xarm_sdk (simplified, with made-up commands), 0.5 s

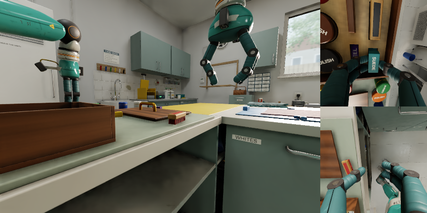R 455 -211 986, 0 0 -100, -77 -64 0, 37, tips 0 -28 146, 12 26 146, -12 26 146. L 674 252 918, 15 11 -98, 79 58 19, 20, tips 0 19 145, 12 -18 146, -12 -18 146. Base. Camera 183 -13 943, 99 -14 -9, -14 -99 0
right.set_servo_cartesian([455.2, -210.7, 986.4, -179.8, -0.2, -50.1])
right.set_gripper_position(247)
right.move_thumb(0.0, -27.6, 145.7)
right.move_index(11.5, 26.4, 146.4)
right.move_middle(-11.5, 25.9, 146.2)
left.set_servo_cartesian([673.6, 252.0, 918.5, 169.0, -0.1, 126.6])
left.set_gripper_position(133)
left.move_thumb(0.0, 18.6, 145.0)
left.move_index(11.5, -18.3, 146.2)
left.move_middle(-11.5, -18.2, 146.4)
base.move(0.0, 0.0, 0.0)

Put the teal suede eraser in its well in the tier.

right.set_servo_cartesian([454.8, -211.0, 986.8, -179.8, -0.1, -50.1])
right.set_gripper_position(246)
right.move_thumb(0.0, -27.4, 145.7)
right.move_index(11.5, 25.7, 146.3)
right.move_middle(-11.5, 26.0, 146.1)
left.set_servo_cartesian([673.7, 252.6, 912.6, 168.8, 0.2, 126.5])
left.set_gripper_position(35)
left.move_thumb(0.0, 10.3, 142.4)
left.move_index(11.5, -12.1, 144.2)
left.move_middle(-11.5, -10.8, 144.3)
base.move(0.0, 0.1, 0.0)
